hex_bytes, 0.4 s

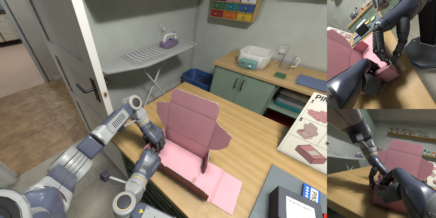R -72 571 373, -5 69 72, 53 -59 60, 0, tips 17 41 123, 20 53 124, 4 53 123, -12 51 121, -27 55 109. L -52 611 434, -3 100 2, -85 -4 53, 15, tips 15 -35 123, 21 -64 125, 4 -65 125, -13 -67 121, -28 -65 110. Base. Head 14 40. Camera 1488, 0 65 76, 100 0 0

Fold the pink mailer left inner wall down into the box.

80B7FD7F7800800800FFF80080080080080080080080080080080080080080080080E79186C72E7F287CA247F88EC8108007498037FF7698048007738007FE74F800800800800800800
